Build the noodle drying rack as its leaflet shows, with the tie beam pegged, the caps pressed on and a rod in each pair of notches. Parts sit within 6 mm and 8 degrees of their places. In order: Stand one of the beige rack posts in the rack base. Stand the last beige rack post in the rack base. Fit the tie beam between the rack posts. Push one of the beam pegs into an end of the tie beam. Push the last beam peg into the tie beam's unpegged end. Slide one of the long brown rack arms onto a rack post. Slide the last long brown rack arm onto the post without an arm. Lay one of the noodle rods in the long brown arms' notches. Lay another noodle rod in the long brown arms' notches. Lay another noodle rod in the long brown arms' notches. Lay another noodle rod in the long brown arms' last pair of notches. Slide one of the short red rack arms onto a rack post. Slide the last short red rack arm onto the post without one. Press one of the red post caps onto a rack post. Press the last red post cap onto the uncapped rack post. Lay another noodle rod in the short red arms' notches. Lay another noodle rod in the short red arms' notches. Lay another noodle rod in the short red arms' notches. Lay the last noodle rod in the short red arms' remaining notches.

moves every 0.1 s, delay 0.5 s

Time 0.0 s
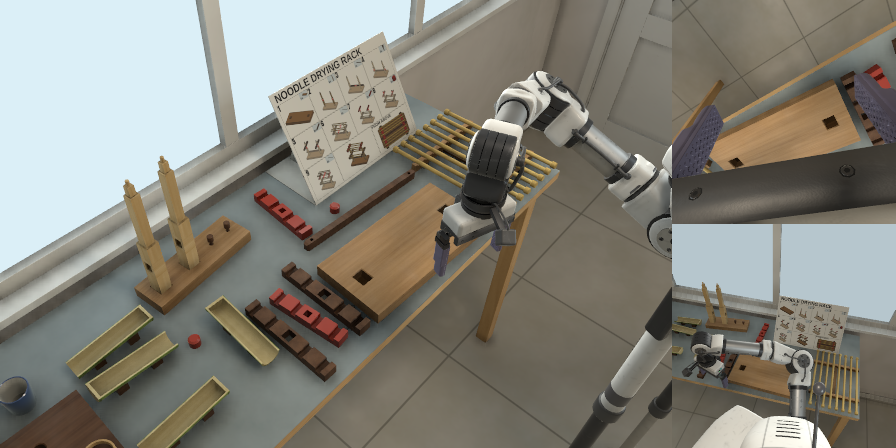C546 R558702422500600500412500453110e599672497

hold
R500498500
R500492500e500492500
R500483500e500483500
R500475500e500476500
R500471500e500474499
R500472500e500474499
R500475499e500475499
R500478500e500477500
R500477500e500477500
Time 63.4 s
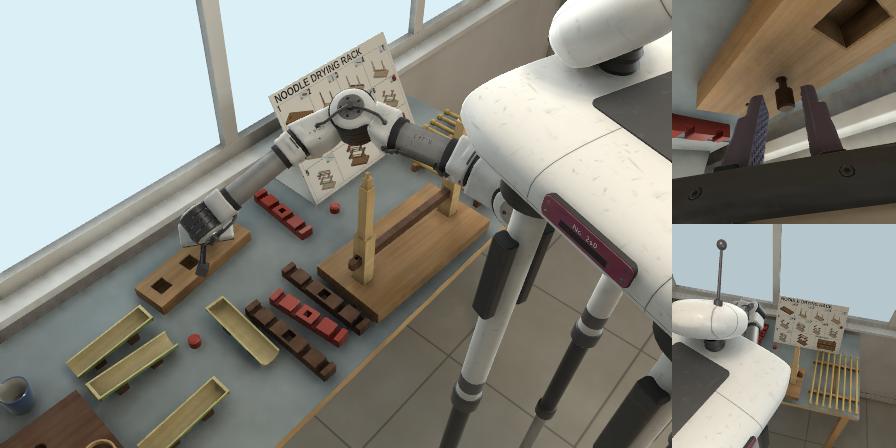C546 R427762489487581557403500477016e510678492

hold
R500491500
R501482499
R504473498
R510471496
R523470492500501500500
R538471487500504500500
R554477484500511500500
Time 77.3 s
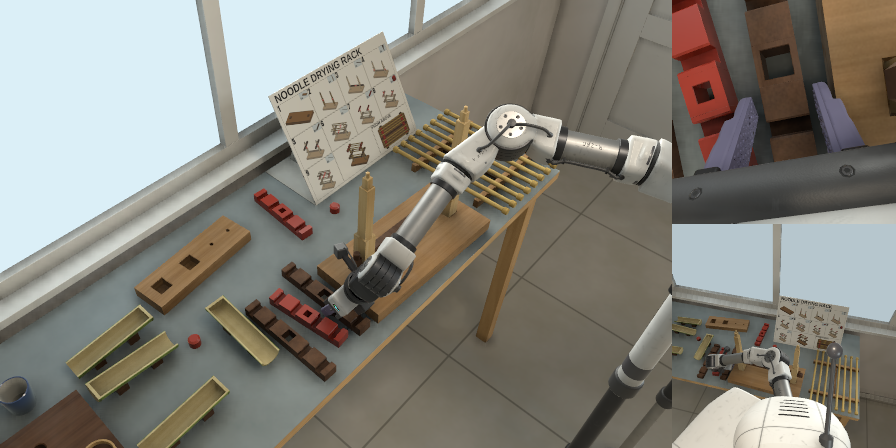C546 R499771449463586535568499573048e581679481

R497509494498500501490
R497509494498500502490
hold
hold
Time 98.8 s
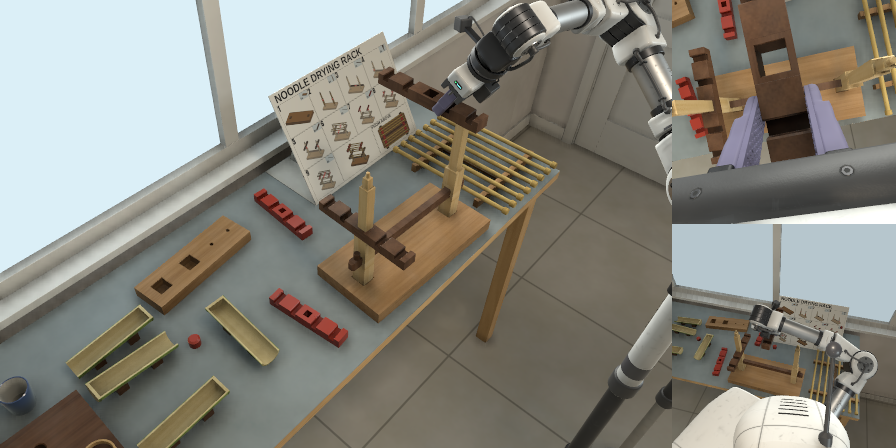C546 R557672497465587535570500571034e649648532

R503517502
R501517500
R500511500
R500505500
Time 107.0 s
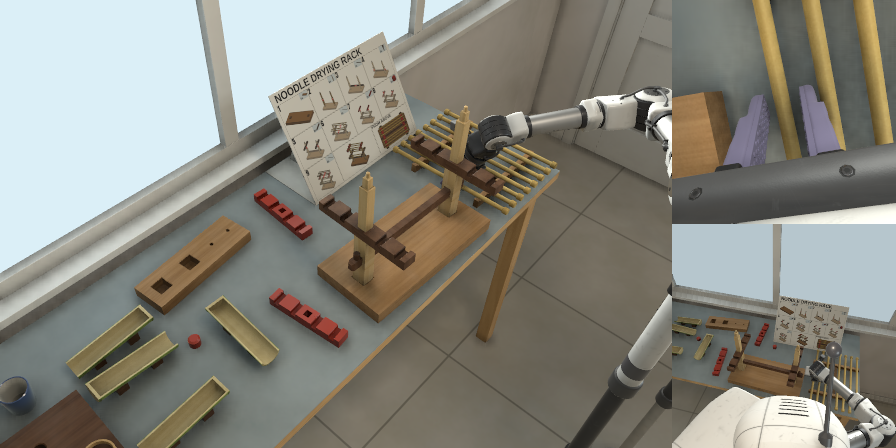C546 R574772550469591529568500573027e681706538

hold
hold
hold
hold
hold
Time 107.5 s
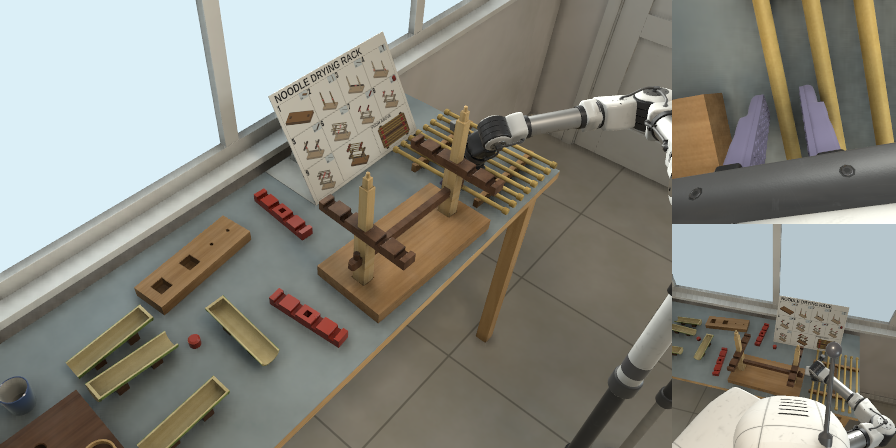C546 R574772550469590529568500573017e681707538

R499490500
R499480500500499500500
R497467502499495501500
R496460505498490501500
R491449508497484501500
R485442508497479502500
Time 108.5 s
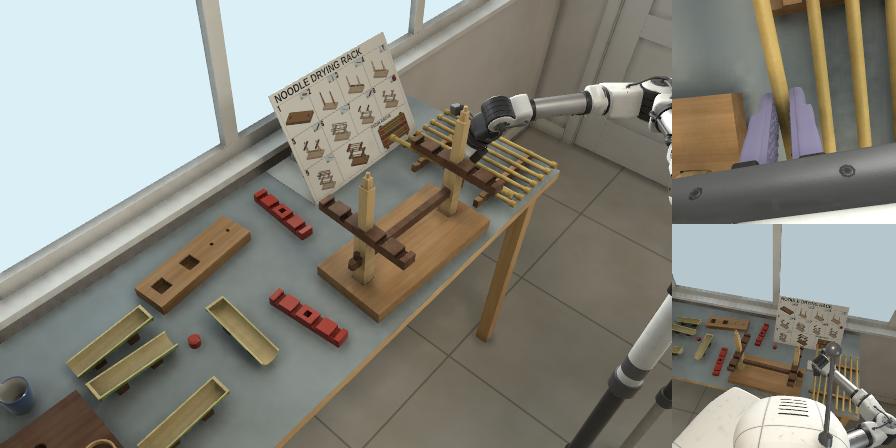C546 R572755551465591523559502581011e683698539

R472461482496475501500
R472465477496475500500
R471470472496476500500
R470474467496476500500
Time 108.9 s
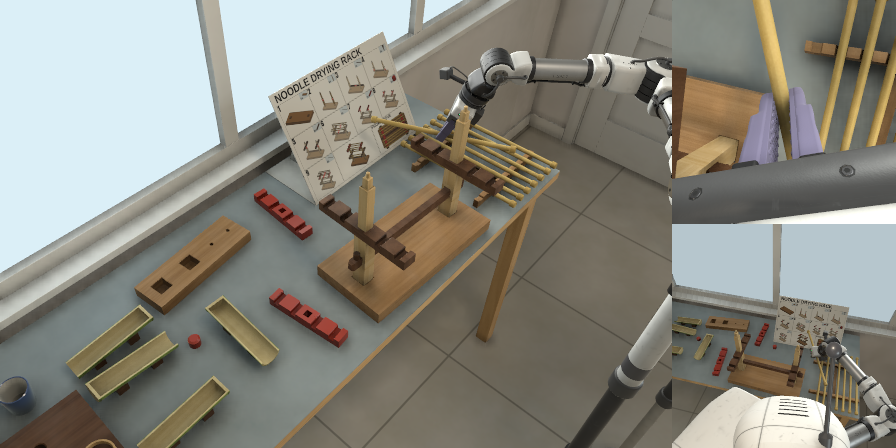C546 R563733551458590504527508596011e677688541

R471481460496475499500
R472487455496474499500
R474493450495474499500
R476498446495475498500
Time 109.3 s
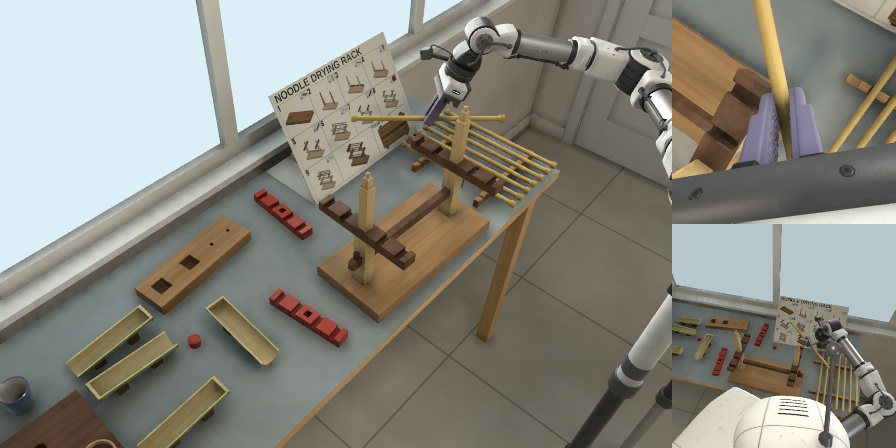C546 R551718543459590484493514599011e663684541

R480504443496476498500
R484508444497478498500
R491516455498483499500
R496521468498488499500
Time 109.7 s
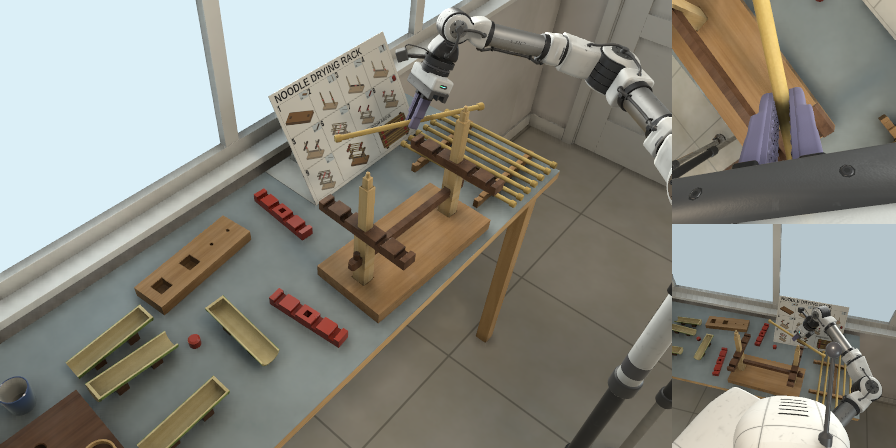C546 R540712525469589466459520589011e646682539

R500523484e493518497
R500520494e498515499
R500513499500500500500
hold
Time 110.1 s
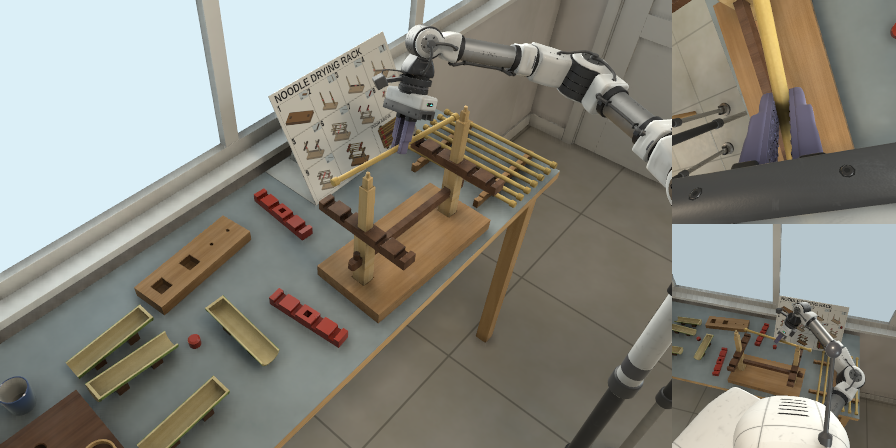C546 R534715504484588455435525572011e631684534

hold
R501504500
R501509499
R501512499
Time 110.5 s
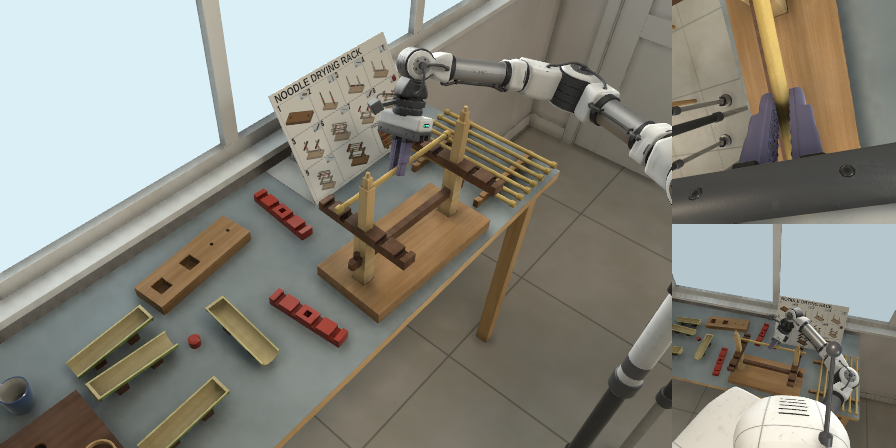C546 R533723500487587453432526568011e630690534

R501511499
R501510500
R500509501
R500506501
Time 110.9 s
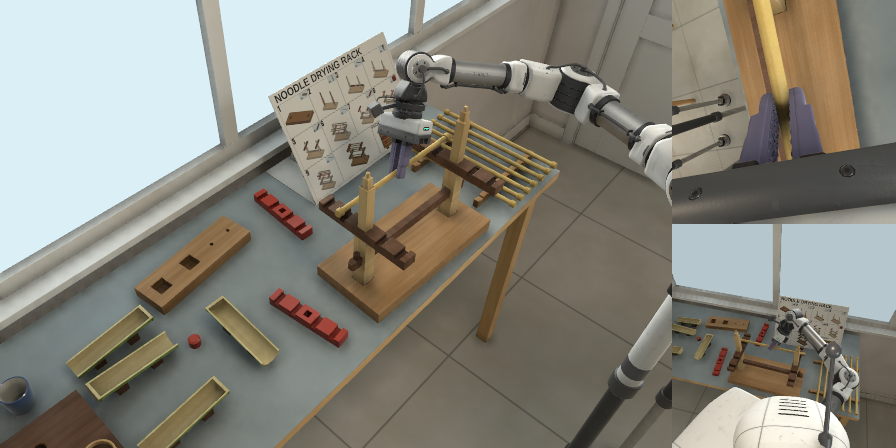C546 R534725499486587453432526568011e630691534

hold
hold
hold
R500500500500500500514
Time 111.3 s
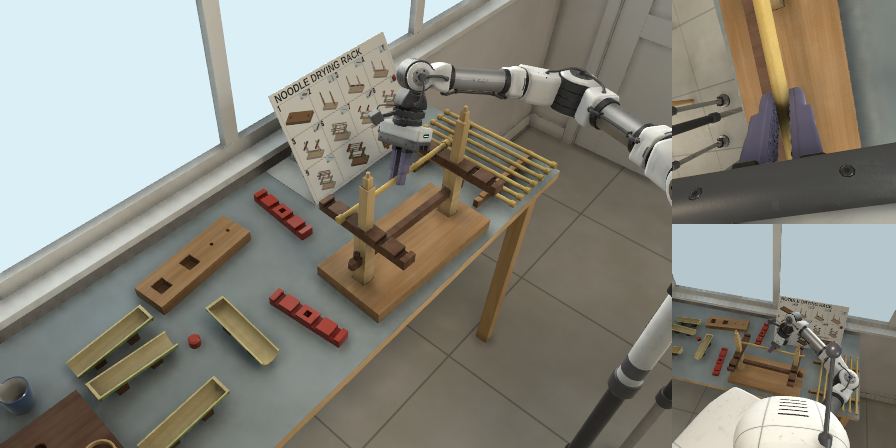C546 R534729499486587453432526568011e631693534

R500500500500500500511
hold
hold
hold
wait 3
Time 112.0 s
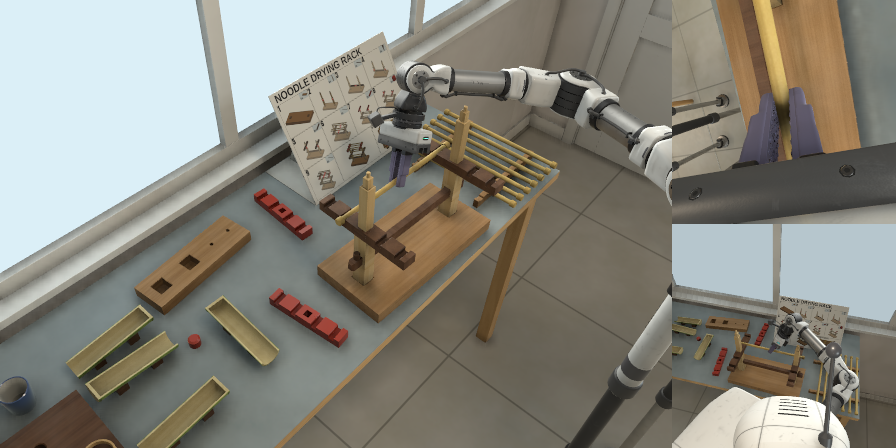C546 R534729499486587453432526569011e631693534

R501491504
R504482508
R508473509501497500500
R514470505502494499500
R524466494504489498500
R535464485506485497504
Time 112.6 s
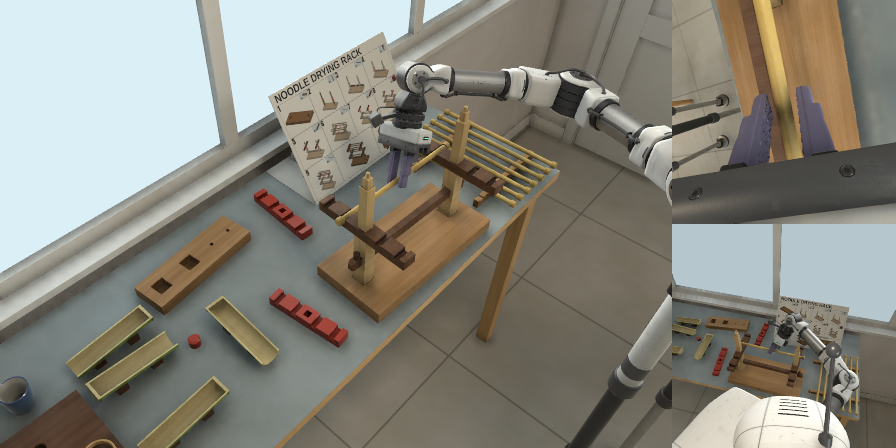C546 R534729499486587453432526568022e631693534

R545464479508480497500
R550466479509478498500e516471504
R553474483509477498500e523464504
R553482489509477499505e531462504
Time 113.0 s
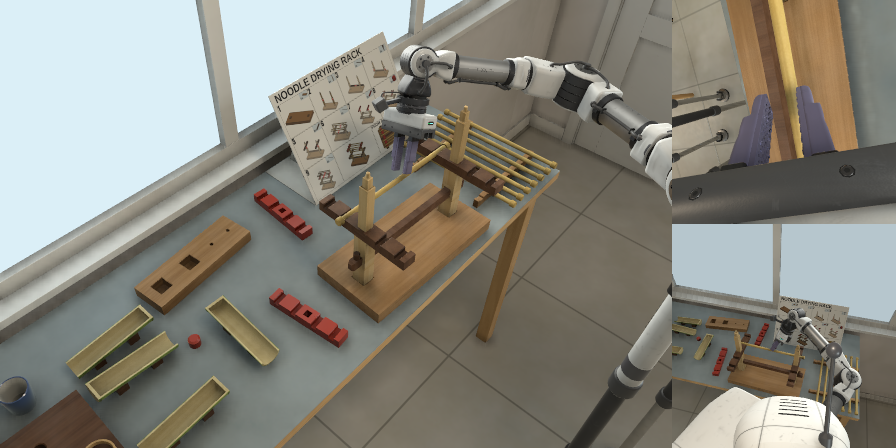C546 R538719502489588454429525565022e633686535

R552492495508477499500e535462502
R550500500508478500500e535474502
R548508506508478501500e538481502
R547514511508478502500e542487502
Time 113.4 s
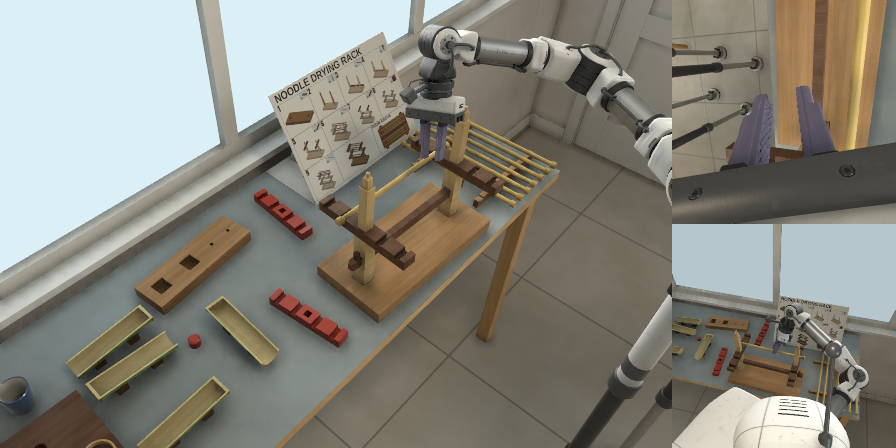C546 R556705494503593464414521547025e640674537

R546524518509476502503e543498503
R544532522509474503500e544511504
R540540527509472505495e549510501
R537545530509471506496e553511498
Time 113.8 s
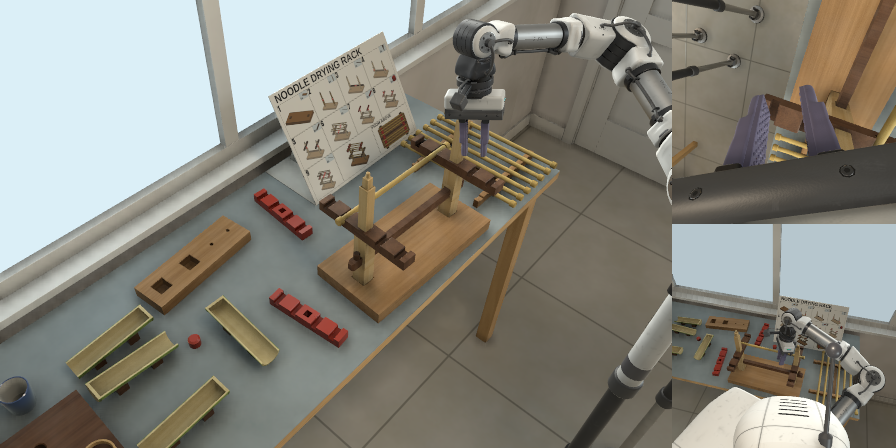C546 R576702493512597478404516521027e654663538

R533548532508471507500e554520496
R528550532507472507506
R522552532506474508500
R517552531506475508500
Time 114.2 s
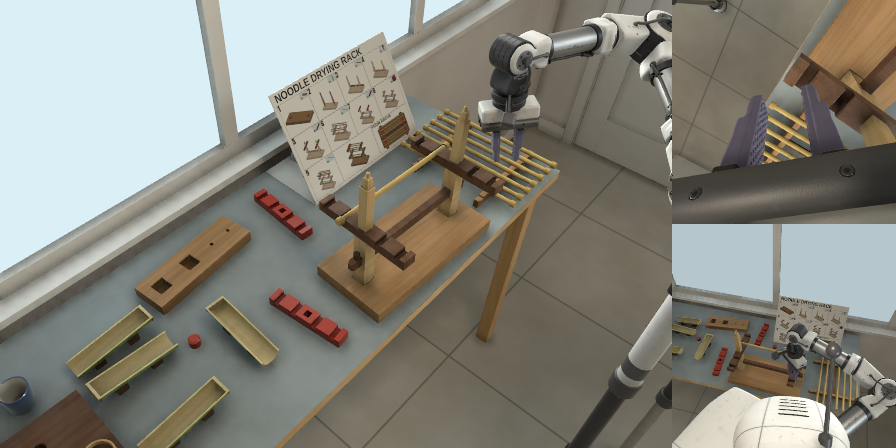C546 R594712500512599494401511489030e672664539

R510548530505479507500
R503542528503483506500
R497531523502488505500
R494519517501492503500
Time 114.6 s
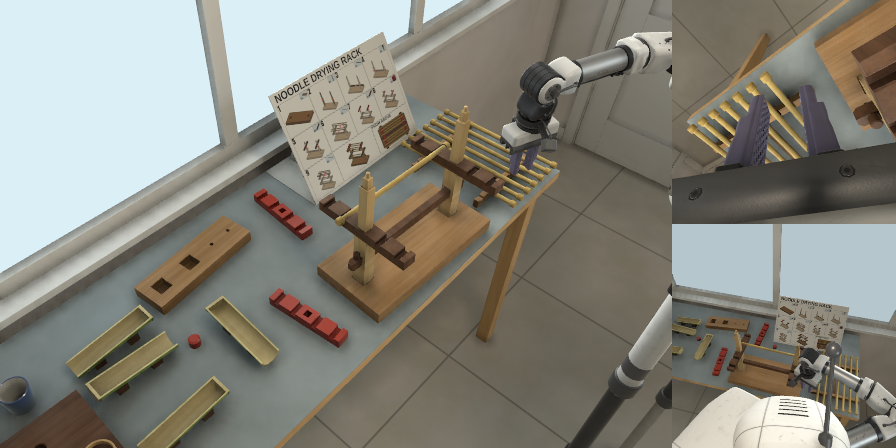C546 R606732513502600507412505452026e694675537

R495508509
R498503504
hold
hold
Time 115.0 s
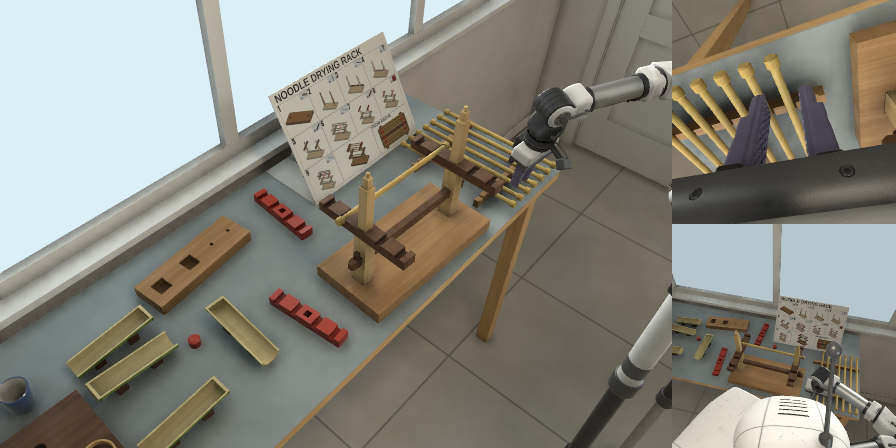C546 R610751524490599511428500430026e705686533

hold
R494503506
R487508513
R478514521
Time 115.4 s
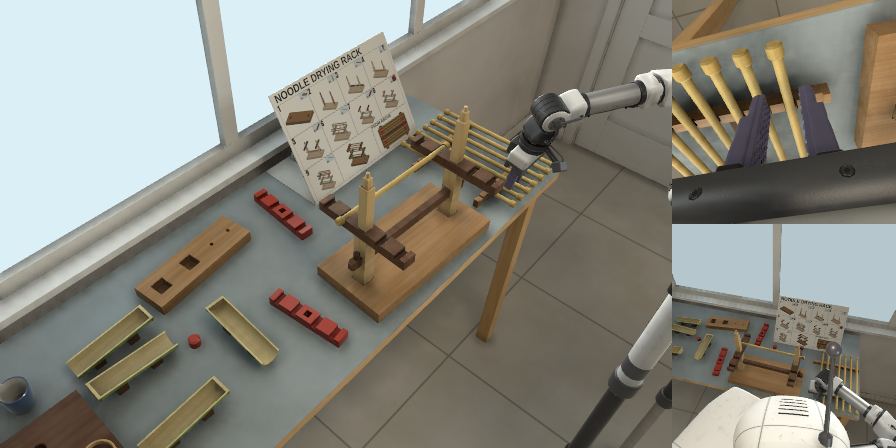C546 R608754528487599512432500427026e705687533

R472518527e473513510
R467521532e470517510
R465522533501499501500
R465520533
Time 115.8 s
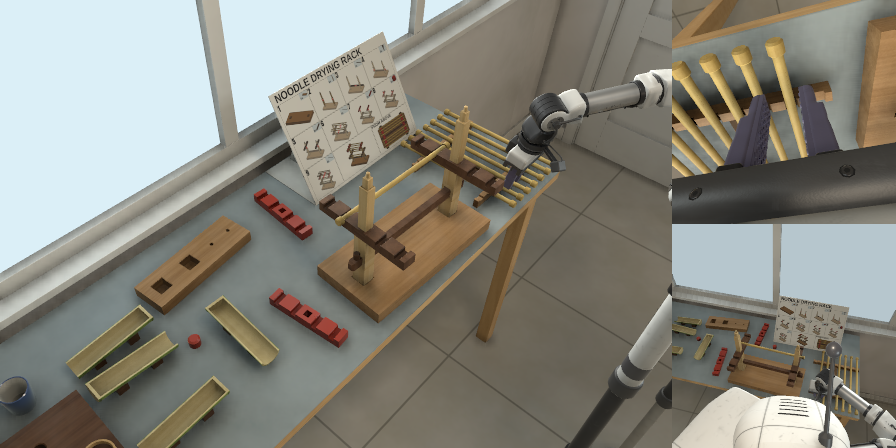C546 R606755530487599512432500427026e703688534

R467517530
R472514526
R478513521
R484510516
